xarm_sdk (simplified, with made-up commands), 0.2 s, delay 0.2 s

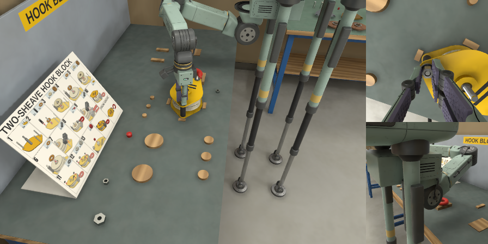R 448 427 931, 1 0 -100, 41 -91 0, 16. Base. Camera 300 1260 1603, 13 -72 -68, -99 -17 0
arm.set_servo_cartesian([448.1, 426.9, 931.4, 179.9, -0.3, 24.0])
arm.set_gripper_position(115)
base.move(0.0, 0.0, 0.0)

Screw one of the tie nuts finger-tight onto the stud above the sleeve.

arm.set_servo_cartesian([449.8, 426.2, 930.2, 179.9, -0.2, -27.0])
arm.set_gripper_position(0)
